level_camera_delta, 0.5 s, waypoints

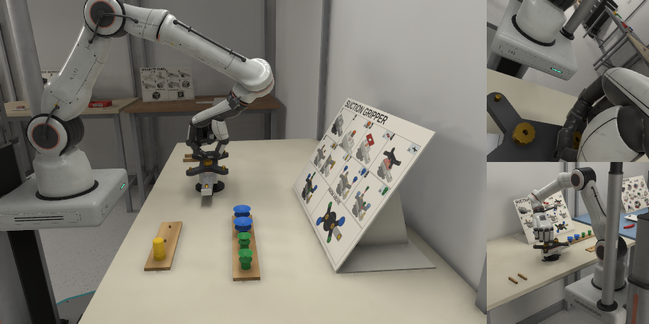R -120 320 1007, -10 99 5, -92 -11 37, 0, tips 31 59 152, 28 74 155, 9 64 88, -14 60 79, -31 60 72. Base. Camera 1253, -1 31 95, 100 2 0

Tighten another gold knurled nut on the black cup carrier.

R506498511500500501519t492477503i496524501m500497516r500497509l501496512 B501501501
